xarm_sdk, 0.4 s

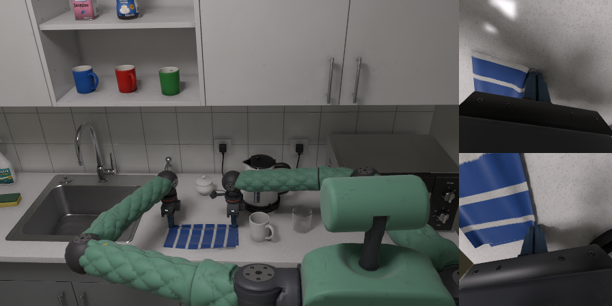R 728 349 924, -4 0 -100, 100 0 -4, 2. L 722 613 924, -7 0 -100, 100 0 -7, 2. Camera -633 254 2027, 87 7 -49, 6 -100 -3
right.set_servo_cartesian([728.3, 349.1, 924.2, -177.8, 0.0, 89.8])
right.set_gripper_position(16)
left.set_servo_cartesian([722.1, 612.9, 924.0, -176.0, 0.1, 89.9])
left.set_gripper_position(18)

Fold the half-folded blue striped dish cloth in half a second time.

right.set_servo_cartesian([706.8, 349.5, 971.8, -177.6, 0.1, 89.9])
right.set_gripper_position(0)
left.set_servo_cartesian([700.6, 613.7, 972.5, -176.3, 0.1, 89.9])
left.set_gripper_position(1)
